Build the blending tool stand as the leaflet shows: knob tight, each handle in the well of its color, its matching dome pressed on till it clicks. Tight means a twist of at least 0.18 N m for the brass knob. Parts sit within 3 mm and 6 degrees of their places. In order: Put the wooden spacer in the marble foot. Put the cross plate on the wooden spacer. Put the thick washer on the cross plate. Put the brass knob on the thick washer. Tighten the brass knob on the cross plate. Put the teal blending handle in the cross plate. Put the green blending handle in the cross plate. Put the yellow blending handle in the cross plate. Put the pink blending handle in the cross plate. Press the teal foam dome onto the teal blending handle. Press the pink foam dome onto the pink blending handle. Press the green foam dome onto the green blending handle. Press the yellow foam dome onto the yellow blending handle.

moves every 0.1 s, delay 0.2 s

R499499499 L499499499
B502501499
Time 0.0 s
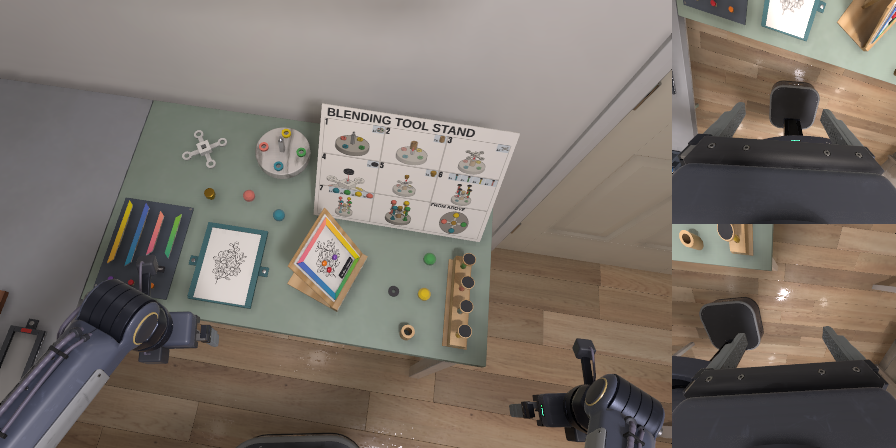C568 R595724244500600500600500501110e555628187 L436704271500600500600500502110e402626203

B509504497
B518509495
L498501501 B527514492
B535517489
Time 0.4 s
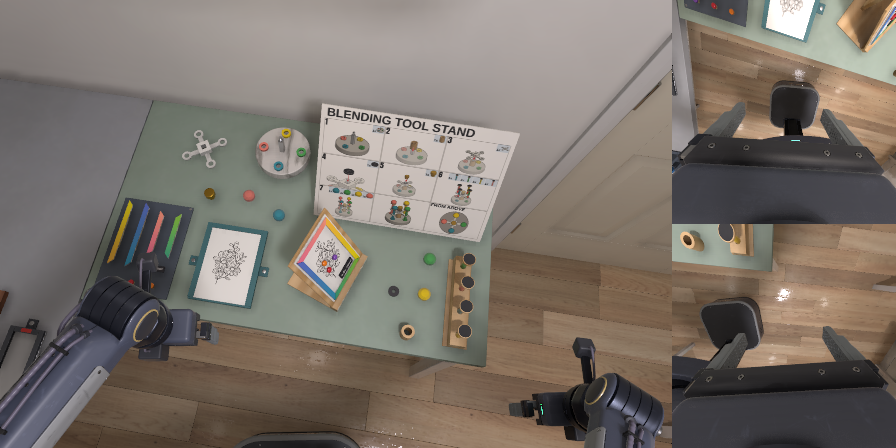C568 R595724245500600500600500501110e554628189 L436704273500600500600500501110e401626205

B543521487
B550524485
B554527483
B558528482
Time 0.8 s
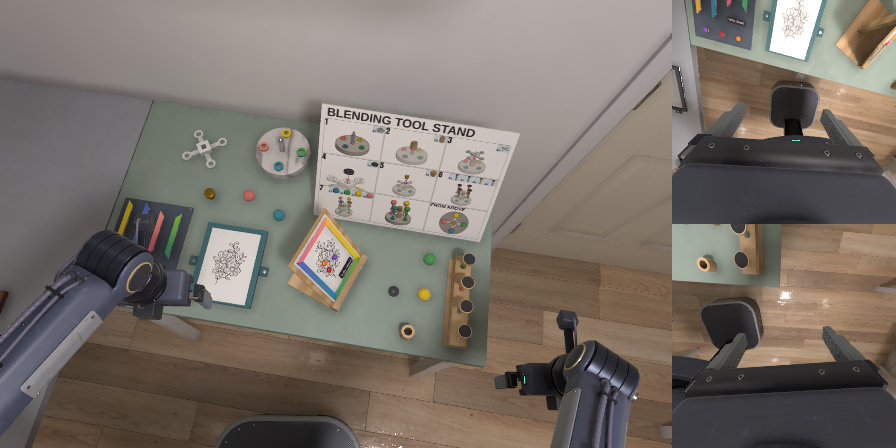C568 R589724257500600500600500498110e548628200 L431704290500600500600500498110e395626221

B562530481
B563530481
B562530481
B564530480
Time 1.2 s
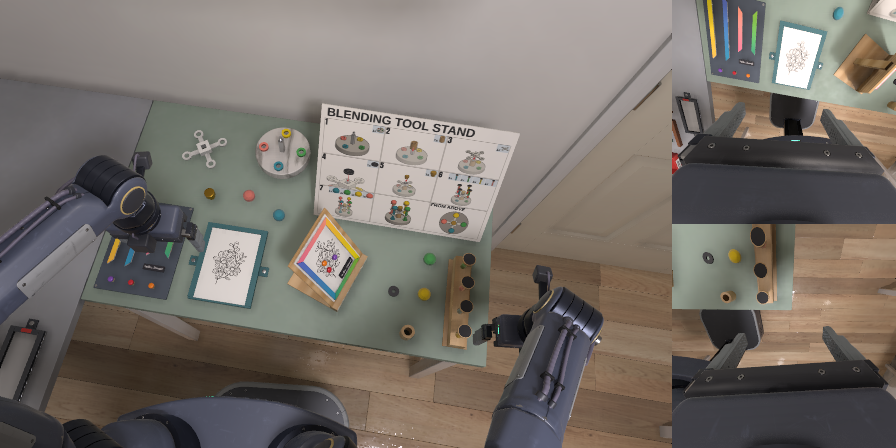C568 R581724276500600499600500492110e537628221 L426705317500600499600500493110e386626250

B560529481
B555527483
B549524485
B544521486
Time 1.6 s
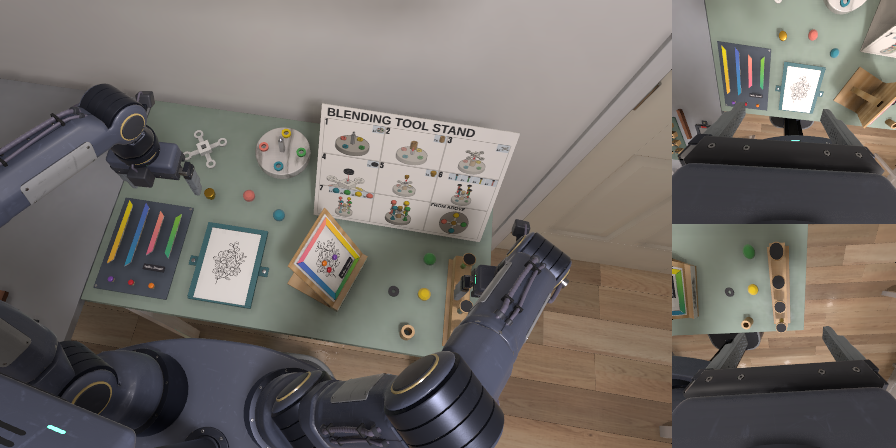C568 R575724296500600499599500487110e528628243 L422705346500600499599500487110e379626280

B537518489
B528514491
B519510494
B510505497
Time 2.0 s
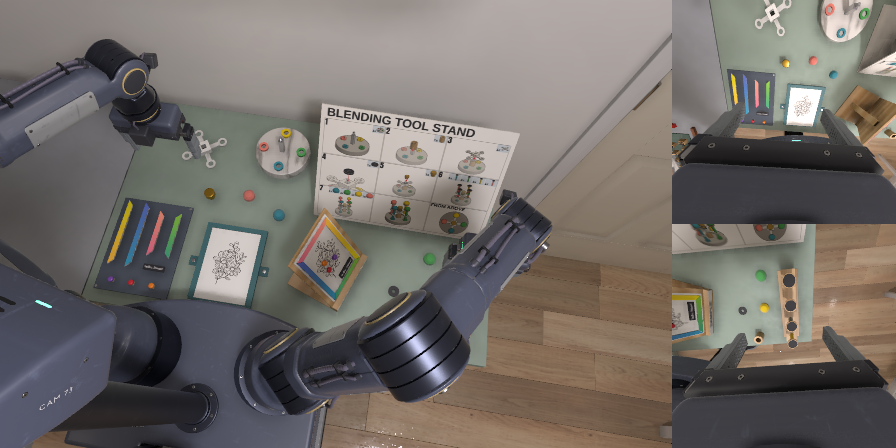C568 R571724310500600499598500483110e521628261 L420704366500600499599500483110e373626305

hold
hold
hold
hold
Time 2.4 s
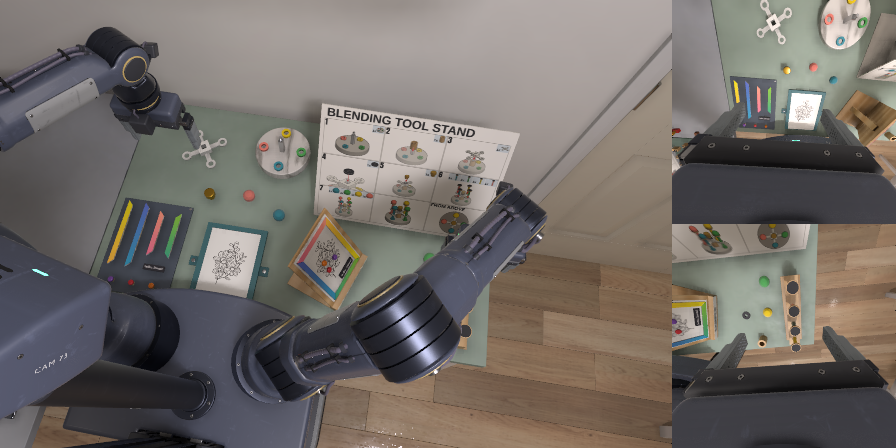C568 R570723311500600500598500482110e520628263 L420704368500600499598500483110e373626308

hold
hold
hold
R496502496500501500500
R491506492500503500491
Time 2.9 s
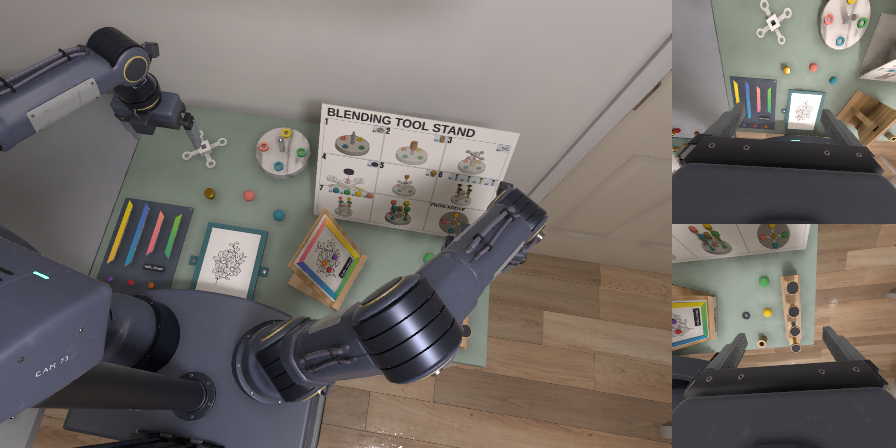C568 R570724312500600499598500482110e520628264 L420704368500600499598500483110e373626309

R485511484500505500500
R479516478500507500482
R473521473500510500500
R469524470500511500478
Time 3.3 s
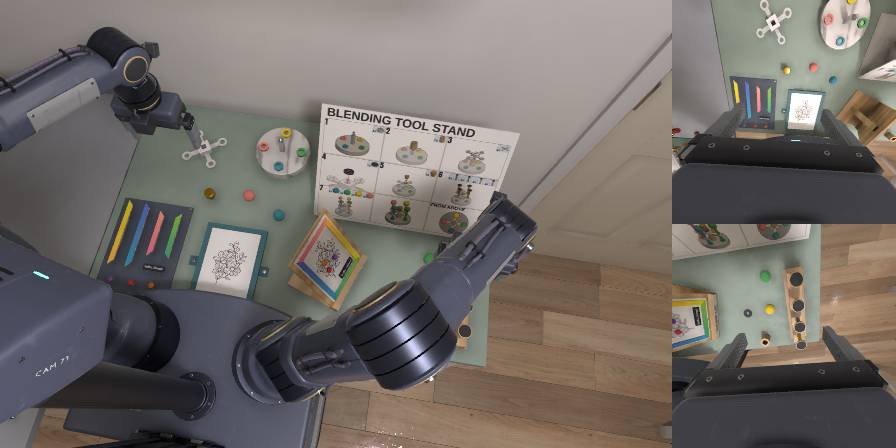C568 R565728306500600499597500475104e517627261 L420704368500600499598500483110e373626309

R469524469500511500500
R469526467500512500489
R472531470500512500500
R476536474500512500493
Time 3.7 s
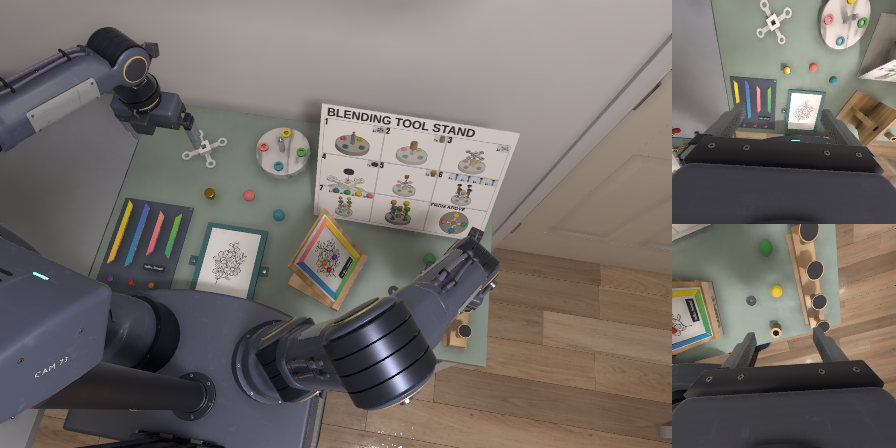C568 R554738295500600499592500462075e512625257 L420704368500600499598500483110e373626309

R483538483500511500500
R490535490500508500500
R496525495500505500500
R498515497
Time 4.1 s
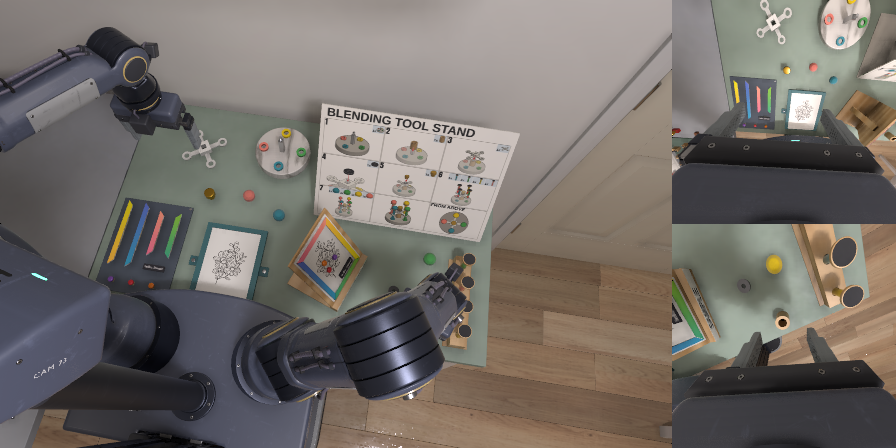C568 R545755286500600499584500446064e518627261 L420704368500600499598500483110e373626309

R499507498500501500500
R499501499500500500497
hold
hold
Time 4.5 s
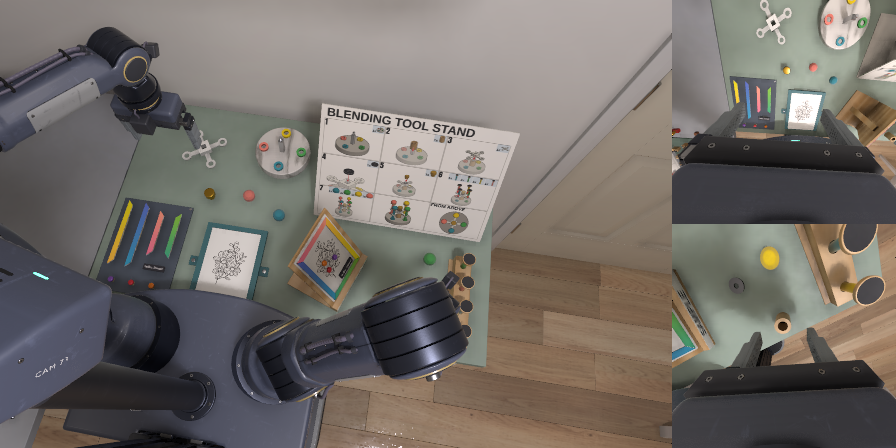C568 R544759285500600499583500444064e522629264 L420704368500600499598500483110e373626309

hold
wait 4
R499499498
hold
hold
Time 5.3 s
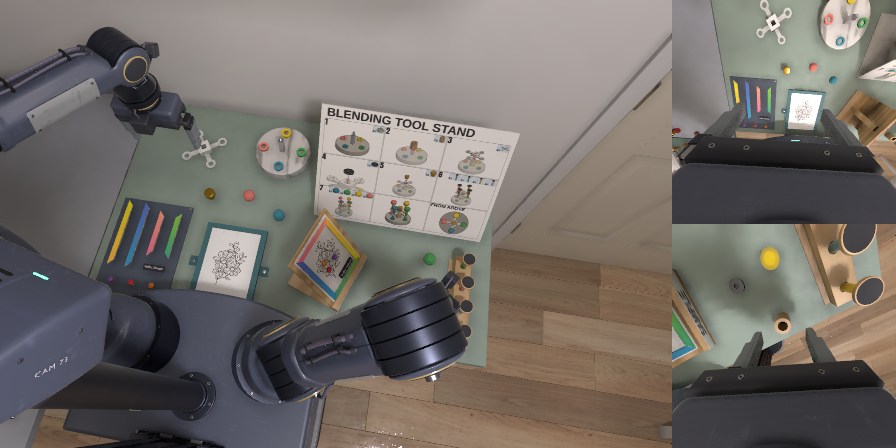C568 R544759285500600499583500444061e522629264 L420704368500600499598500483110e373626309

hold
R499502500
R499505500500500500496
R499510499
R499515499500500499495
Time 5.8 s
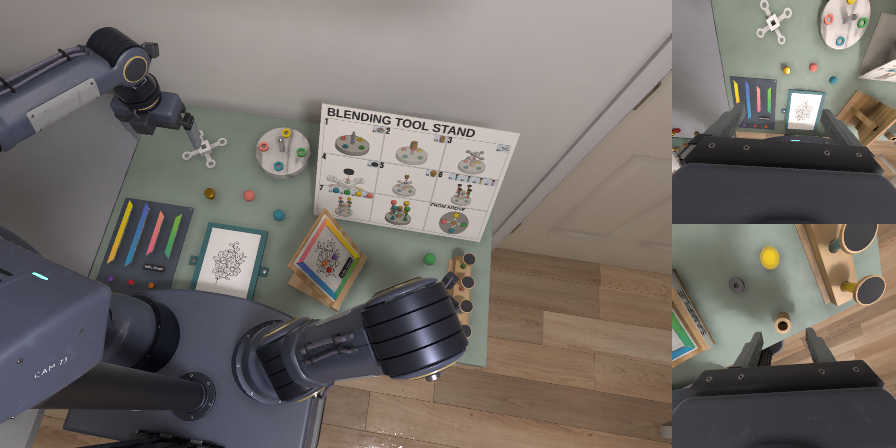C568 R544760285500600499583500444061e523629265 L420704368500600499598500483110e373626309

R498519499
R498521500501500500495
R499520499
R499518499500500500496
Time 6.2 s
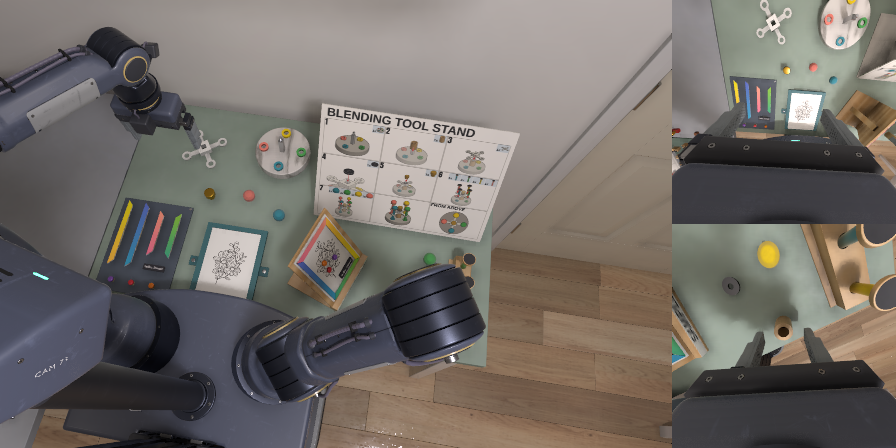C568 R544767285500600499583499444052e528632269 L420704368500600499598500483110e373626309

R499512499
R499507499
hold
hold
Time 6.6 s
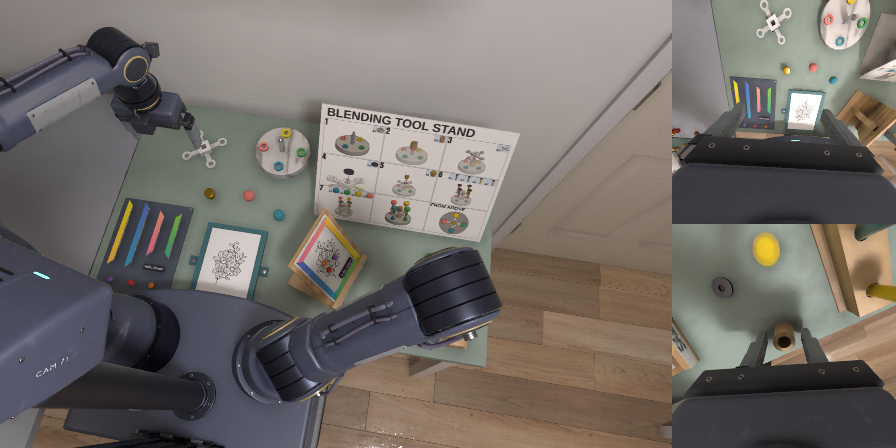C568 R544773285500600499583500444048e535638275 L420704368500600499598500483110e373626309

hold
R500499499500500500495
hold
hold
hold
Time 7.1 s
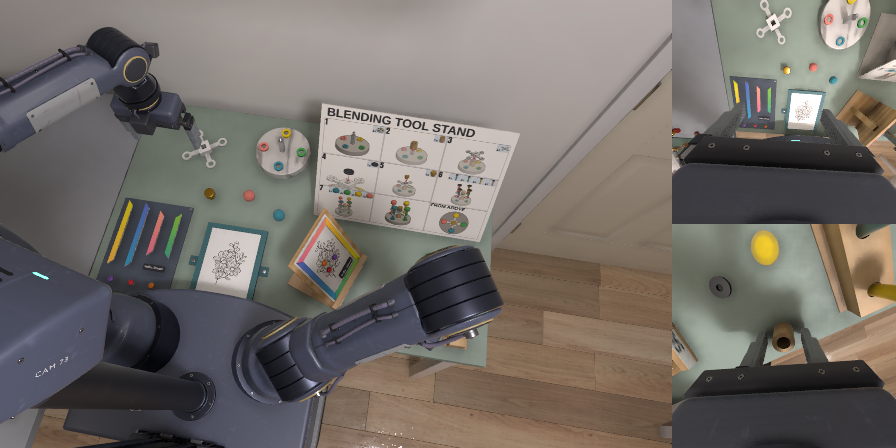C568 R544774285500600499583500444048e536639276 L420704368500600499598500483110e373626309

hold
R499500500500500500495
hold
R499499499500500500495
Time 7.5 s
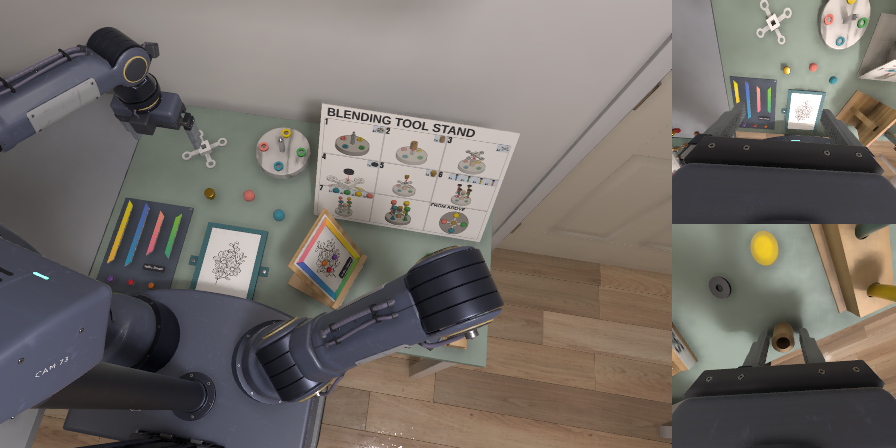C568 R544774285500600499583500444039e536638276 L420704368500600499598500483110e373626309

hold
R499499499500500500495
hold
R500500499500500499495
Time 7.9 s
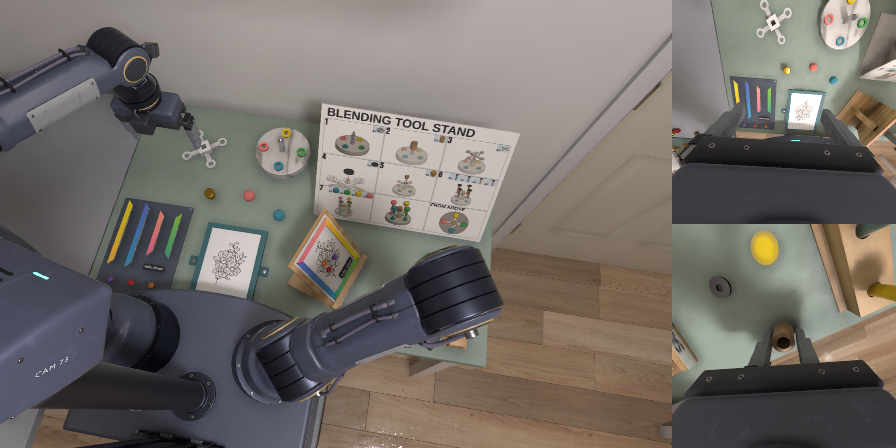C568 R543774285500600499583500444029e536638276 L420704368500600499598500483110e373626309

hold
R499500499501500500495
hold
hold
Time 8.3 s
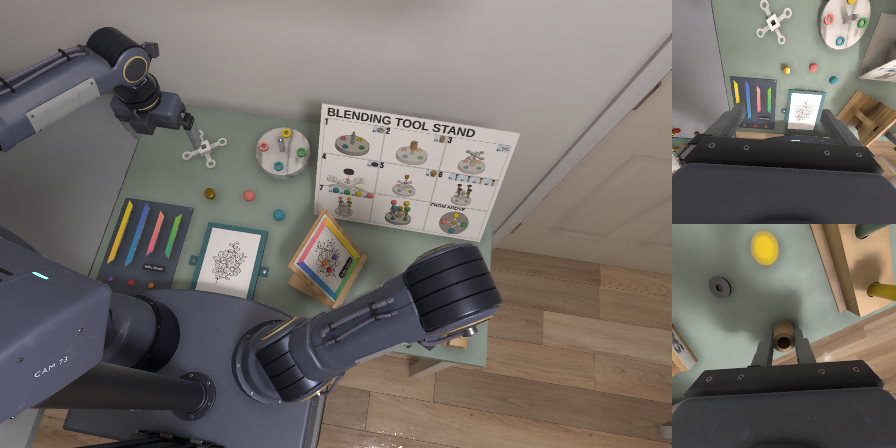C568 R544774285501600499583499444028e536638277 L420704368500600499598500483110e373626309

hold
R499495500
R499488500500500500504
R499477500
R498468501
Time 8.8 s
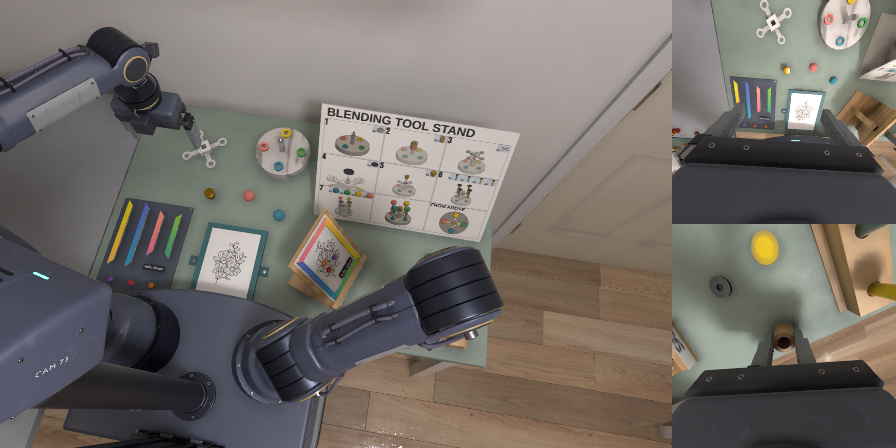C568 R543773285500600500583500444028e535638275 L420704368500600499598500483110e373626309

R496459503
R494454505
R491455512
R487458520500498500500
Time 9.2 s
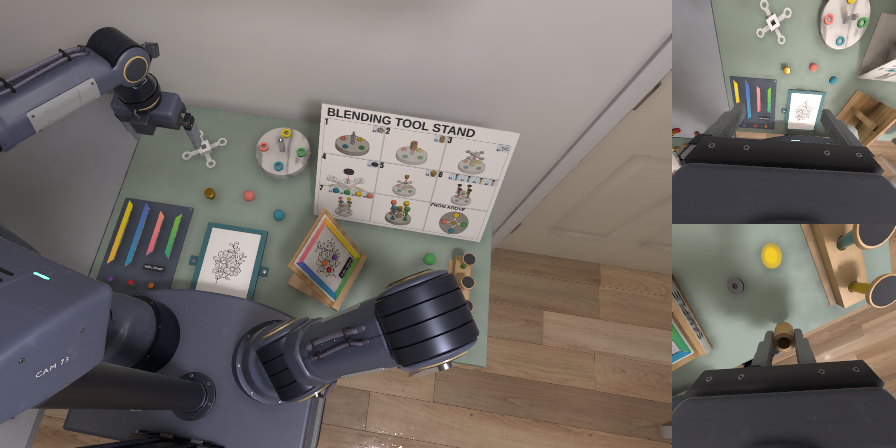C568 R543760286501600500583499444028e523629265 L420704368500600499598500483110e373626309

R482465527500497500500
R478470533500495501500
R477475535500495501500
R477477538500496501500
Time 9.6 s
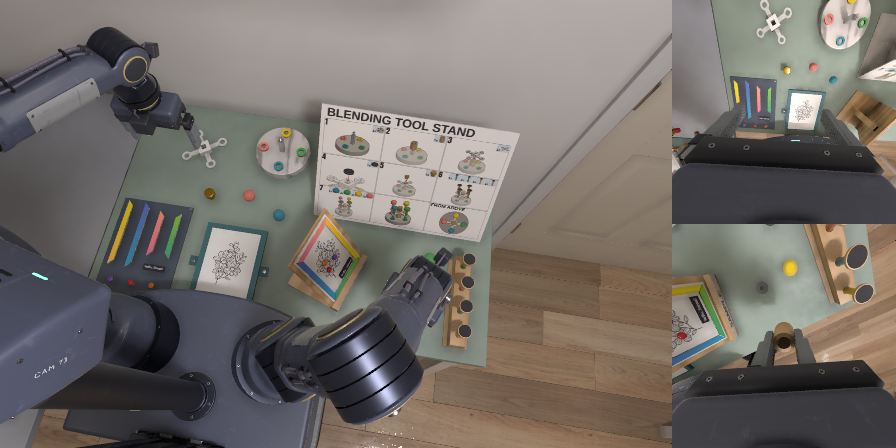C568 R538743294501600500584499446028e508624254 L419704368500600499598500483110e373626309

R476478538500496500500
R475479538500496500500
R475479538501496500500
R476480538501496501500
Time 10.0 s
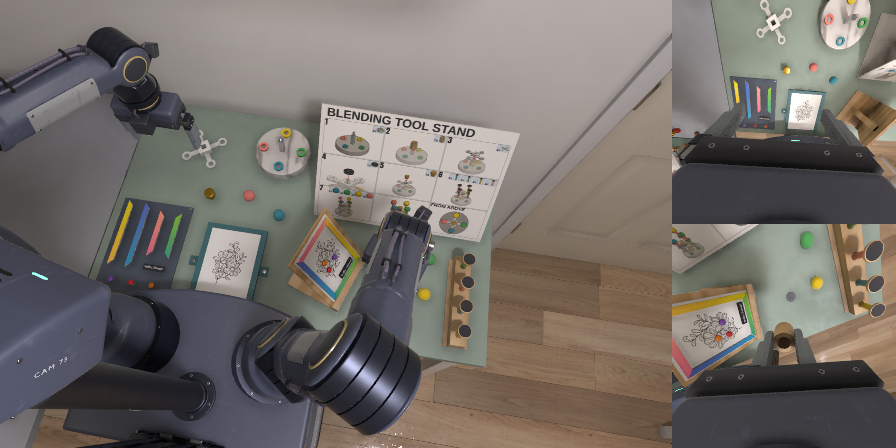C568 R527732312501600499588499452028e510625254 L420704368500600499598500483110e373626309

R475483537501495501500
R472486538500495500500
R470489539500495500500
R470492538501495500500
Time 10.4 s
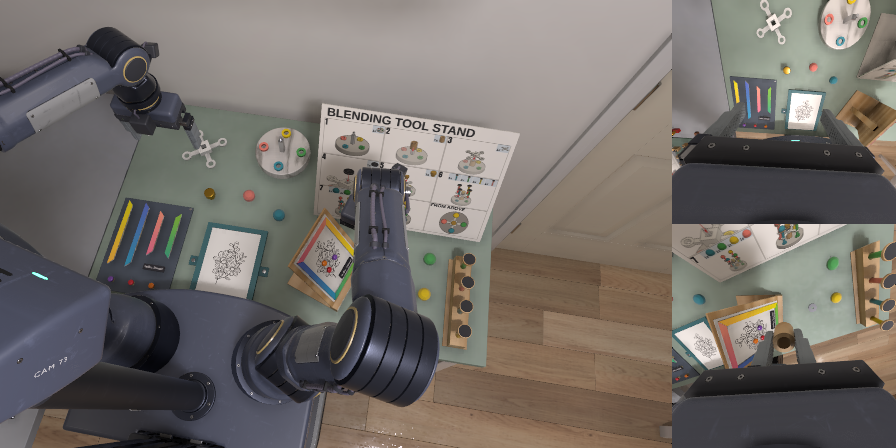C568 R517724328500600499591499458028e516626262 L420704368500600499598500483110e373626309

R470495538501495500500
R470498538500495500500e513512543
R470501538500495501500
R470501538501495501500
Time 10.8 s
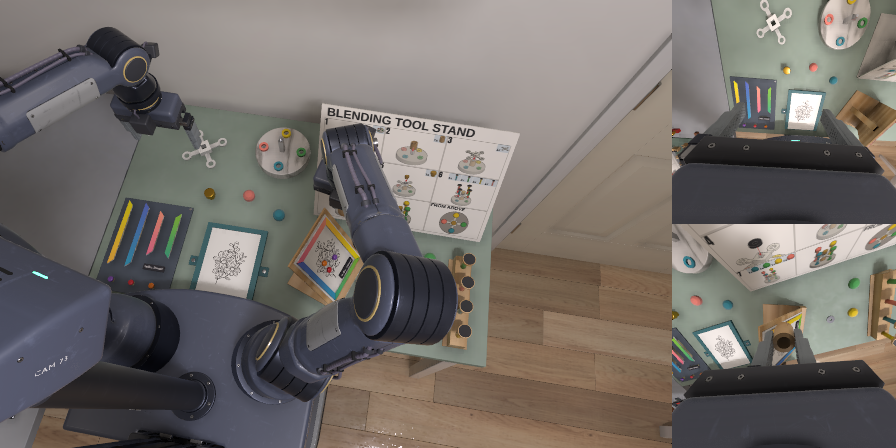C568 R505721345501600499594499465028e522630279 L419704368500600500598500483110e373626309

R469500538501495500500
R469500538501495500500
R468500539501495500500
R469500539500495500500
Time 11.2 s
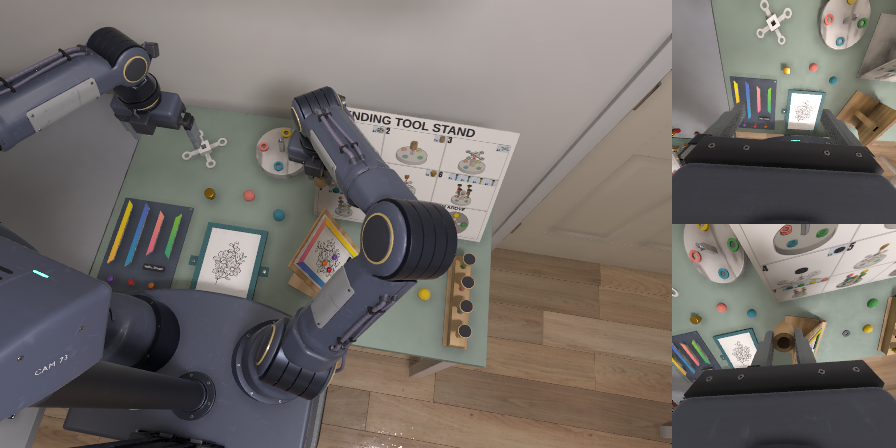C568 R492722361500600499596499471028e522636297 L419704368500600500598500483110e373626309

R472500536500495500500
R478500530501496500500
R484499522501497500500
R491499513
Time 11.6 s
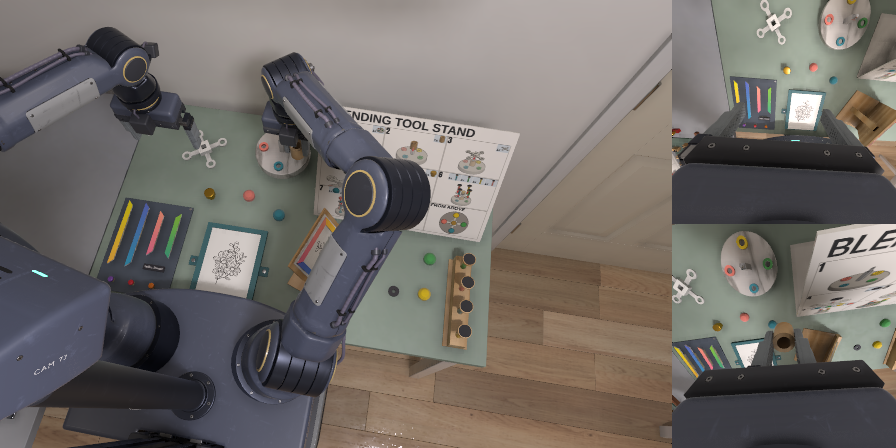C568 R481722376500600499597499478028e517642310 L419704369500600499598500483110e373626309

R496500505
hold
hold
R500499499
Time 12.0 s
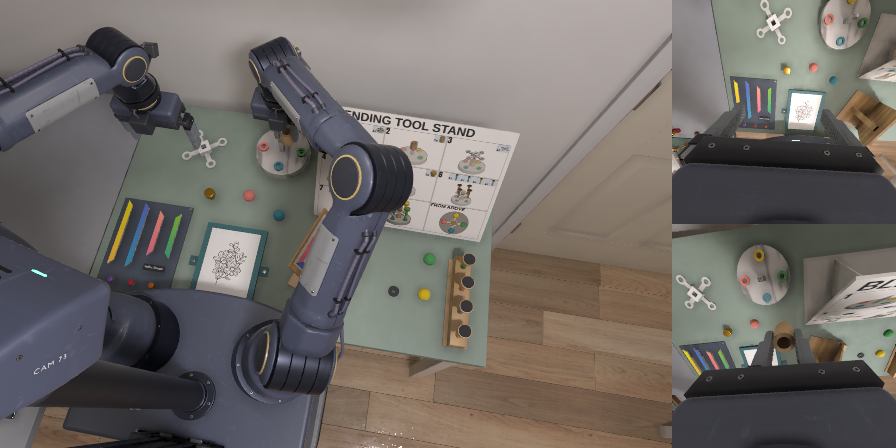C568 R477722383501600499598499480028e514645317 L419704368500600499598500483110e373626308

hold
R498500502
R497501506
R494503512
R491504517
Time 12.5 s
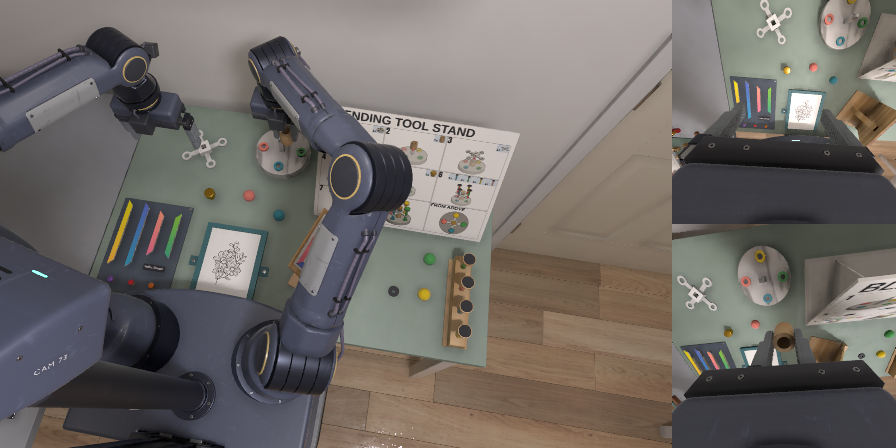C568 R476722384500600499598499480028e513645317 L419704368500600499598500483110e373626309

R489505522
R488507525
R489511525
R490515522e488522521
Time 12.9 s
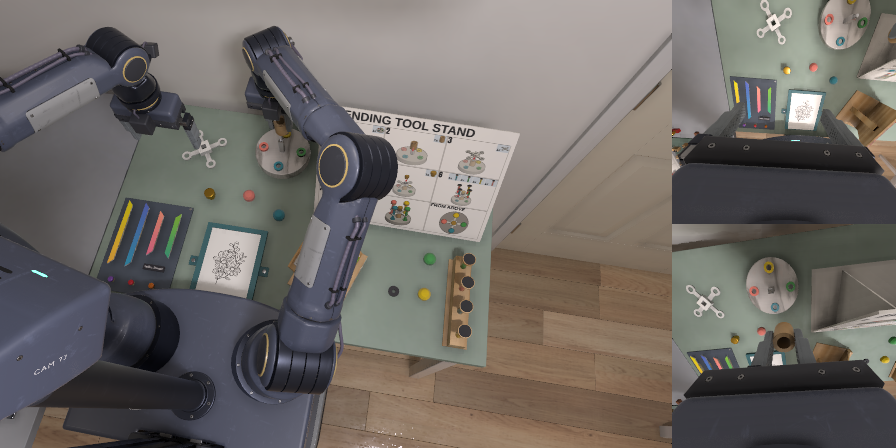C568 R472724392500600499598499480028e509650323 L419704368500600499598500483110e373626309

R493518517
R495518512
R497514507
R499508503
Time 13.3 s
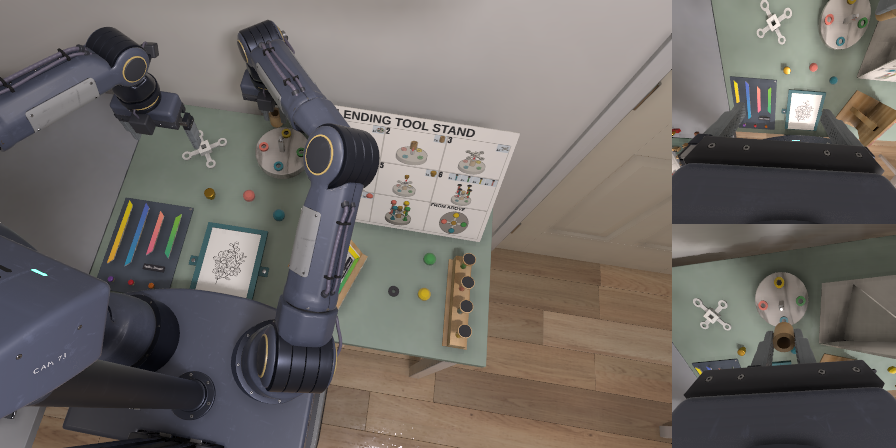C568 R469731401501600499598499480028e504658332 L419704368500600499598500483110e373626309

R500504500
hold
hold
hold
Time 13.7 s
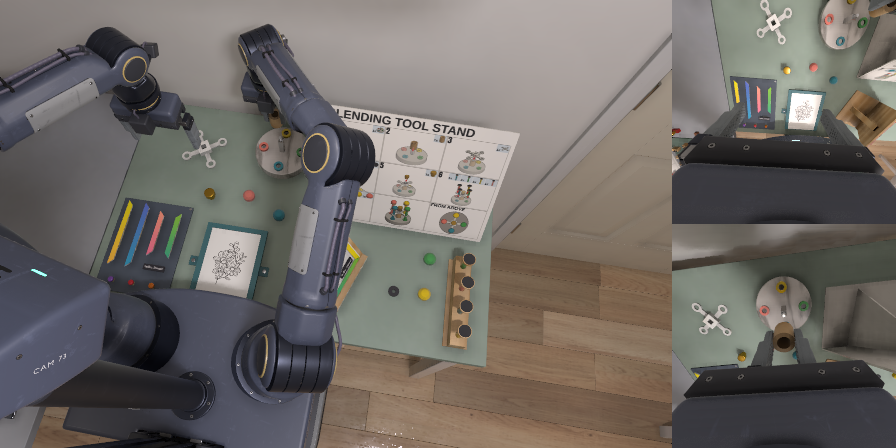C568 R468735403501600499598499480028e503661334 L419704368500600499598500483110e373626308

hold
R500501499
R500505500
R501510500
R501514499
R501519499501499500500
R501522500
